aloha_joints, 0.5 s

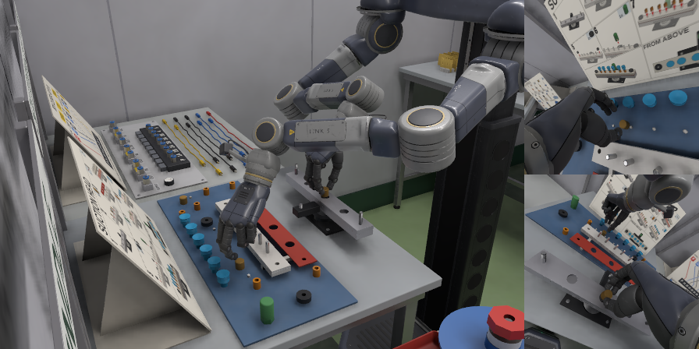R joints 18 51 -90 116 15 -104 83, 383 -1 85, 0 0 -100, 100 0 0, 12, tips 14 33 124, 24 61 126, 6 59 125, -10 43 56, -22 42 51. L joints 10 74 -90 58 39 -76 86, 652 90 57, 0 0 -100, -87 -50 0, 32, tips 15 -24 124, 24 -70 125, 7 -71 125, -10 -40 66, -21 -39 60. Torso joints 623. Base. Camera 946 848 625, -38 -81 -45, -90 44 -3
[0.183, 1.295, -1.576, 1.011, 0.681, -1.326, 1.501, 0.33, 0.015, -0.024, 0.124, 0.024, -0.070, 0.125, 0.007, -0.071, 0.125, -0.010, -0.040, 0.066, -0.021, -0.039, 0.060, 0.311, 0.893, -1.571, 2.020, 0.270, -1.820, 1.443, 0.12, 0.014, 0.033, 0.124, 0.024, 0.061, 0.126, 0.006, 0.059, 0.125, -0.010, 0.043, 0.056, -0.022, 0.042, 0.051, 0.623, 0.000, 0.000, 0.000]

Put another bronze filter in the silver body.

[0.162, 1.249, -1.612, 0.959, 0.659, -1.265, 1.530, 0.33, 0.015, -0.024, 0.124, 0.024, -0.070, 0.125, 0.007, -0.071, 0.125, -0.010, -0.040, 0.067, -0.021, -0.039, 0.059, 0.340, 0.874, -1.608, 2.019, 0.246, -1.796, 1.446, 0.00, 0.016, 0.046, 0.120, 0.022, 0.051, 0.123, 0.006, 0.055, 0.123, -0.010, 0.043, 0.056, -0.021, 0.042, 0.051, 0.624, 0.000, 0.000, 0.000]
